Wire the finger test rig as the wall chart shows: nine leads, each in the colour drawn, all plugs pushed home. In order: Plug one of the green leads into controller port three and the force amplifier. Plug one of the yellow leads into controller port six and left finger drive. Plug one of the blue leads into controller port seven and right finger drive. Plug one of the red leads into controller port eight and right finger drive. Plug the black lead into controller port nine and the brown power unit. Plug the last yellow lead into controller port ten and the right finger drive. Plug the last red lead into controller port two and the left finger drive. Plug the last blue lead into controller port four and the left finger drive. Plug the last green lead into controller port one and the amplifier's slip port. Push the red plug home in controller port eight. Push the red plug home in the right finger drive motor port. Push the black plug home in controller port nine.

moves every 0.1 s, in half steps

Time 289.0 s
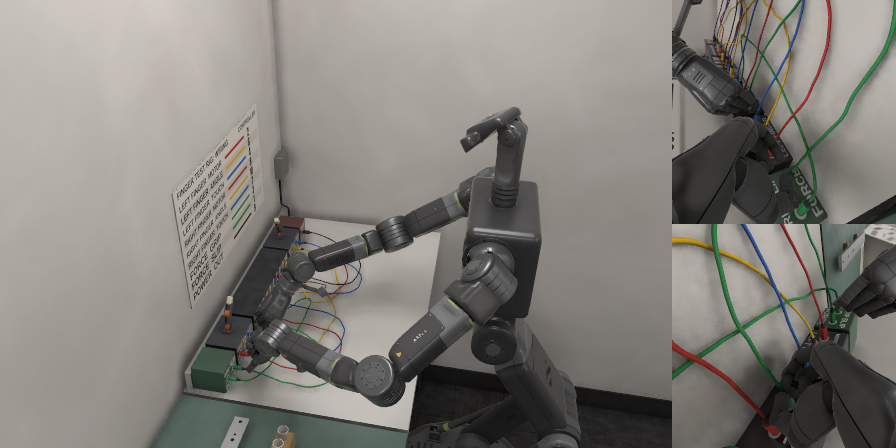C533 R444823614445577533477525406000t519536606i520554608m506543564r490541557l478541552e545766648 L440817563437577499477480405007t517469606i518437608m506457574r490460566l479461560e523765496

R502496504t498497501i498505500m500499507r500499504l500499504
R508494501t499495502i499509500m500499508r500499508l501498507
R514484498t498494502i498509500m500501506l500499505
R520474495t499497500i498507500m500501504l500500504
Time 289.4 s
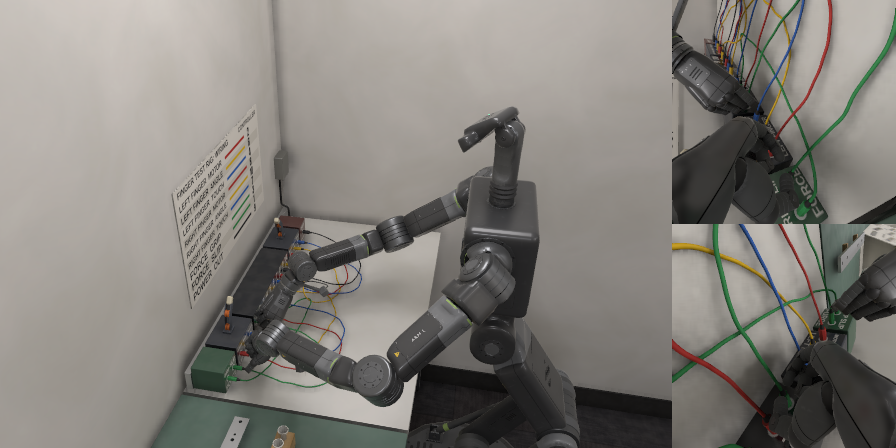C533 R445822614445576534477525406007t518531607i518563607m506543573r490540565l479539559e546768650 L439818564437578499477480405007t517469606i518437608m506457574r490460566l479461560e522765496

R524458495i499502500r500500502
R528452496i500499500r500500501l500500501
R522460497
R514474500
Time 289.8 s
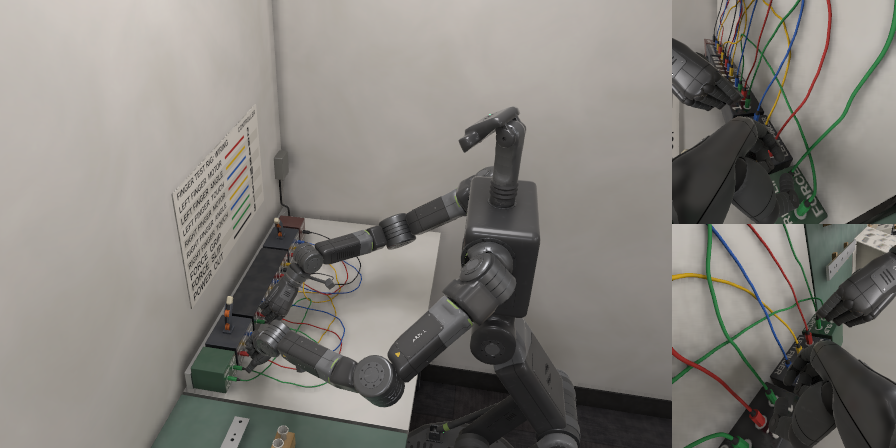C533 R450814613444576533477525406007t518531606i518563607m506543574r490540566l478539560e548769655 L439818563437577499477480405007t517469606i518437608m506457574r490460566l479461560e523765496

hold
R502494502
hold
hold
R510494501t500494501i499506500 L508492499t500506500i500494500
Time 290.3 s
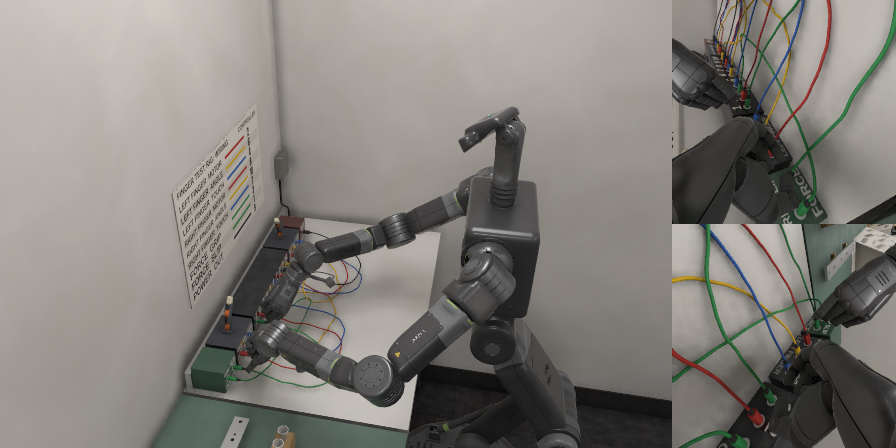C533 R450813613445576534477525406007t518531606i518563607m506543574r490540566l478539560e548768656 L439818564437578499477480405007t517469606i518437608m506457574r490460566l479461560e523765496

R520488499t499489500i498512500 L517484494t499511501i499489500
R540476499t498488501i498513500 L534468486t497513501i498487500
R558464499t498491501 L550454478t499509500
R570454499t499496500 L559444472t499505499
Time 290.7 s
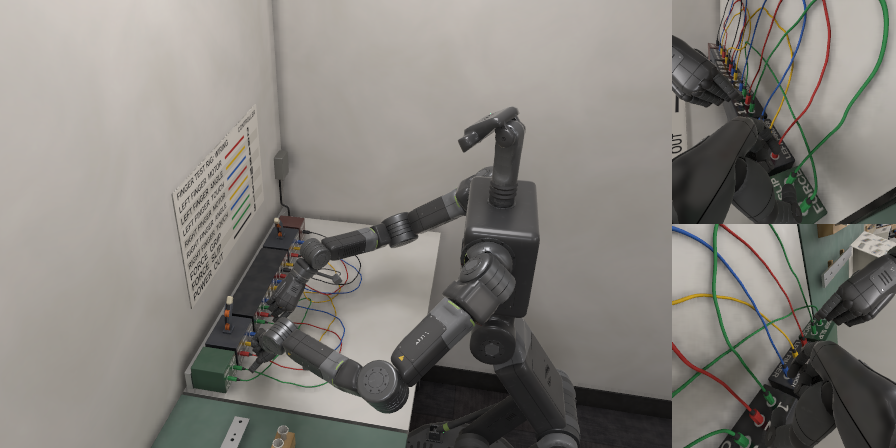C533 R456809612444576533477525406026t516519607i516576607m506543575r490540566l478539560e551770661 L445813561437577499477480405026t515482607i516424608m506457574r490460566l479461560e525763489

R576454498 L565440470t501502499
R572454499 L563442472
R566460500 L555446475
R548468500 L540460481
